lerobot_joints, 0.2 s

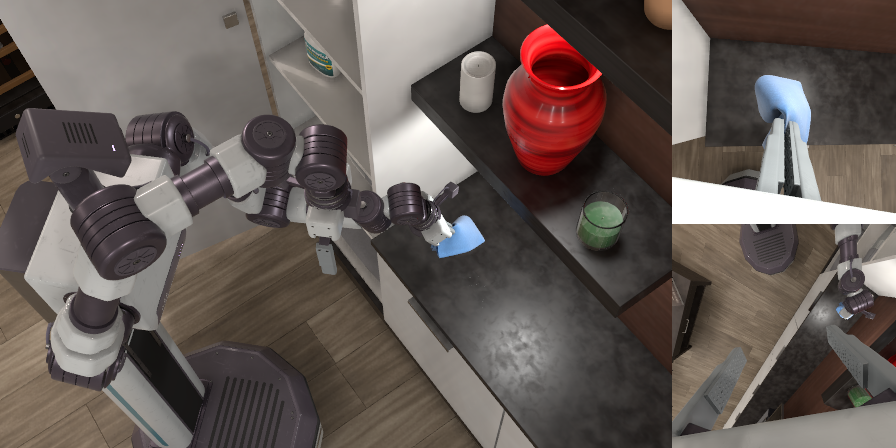R joints 160 -8 -136 82 -36 76 -171, 446 32 810, 0 0 -100, 0 100 0, 104. L joints 19 13 -5 87 17 -82 19, 599 352 281, 40 26 -88, 54 -84 0, 4. Torso joints 876. Camera 685 -598 2037, -17 46 -87, 98 19 -9
{"right_j1.pos": 160.4, "right_j2.pos": -8.0, "right_j3.pos": -135.9, "right_j4.pos": 81.5, "right_j5.pos": -36.1, "right_j6.pos": 76.3, "right_j7.pos": -171.2, "right_grip.pos": 100, "left_j1.pos": 19.1, "left_j2.pos": 13.0, "left_j3.pos": -5.0, "left_j4.pos": 86.9, "left_j5.pos": 16.6, "left_j6.pos": -81.7, "left_j7.pos": 19.3, "left_grip.pos": 4, "t1.pos": 875.9}

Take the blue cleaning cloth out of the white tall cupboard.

{"right_j1.pos": 160.7, "right_j2.pos": -8.3, "right_j3.pos": -136.4, "right_j4.pos": 81.0, "right_j5.pos": -35.6, "right_j6.pos": 77.0, "right_j7.pos": -171.2, "right_grip.pos": 100, "left_j1.pos": 19.2, "left_j2.pos": 13.2, "left_j3.pos": -5.1, "left_j4.pos": 87.4, "left_j5.pos": 15.9, "left_j6.pos": -82.3, "left_j7.pos": 19.9, "left_grip.pos": 0, "t1.pos": 851.6}
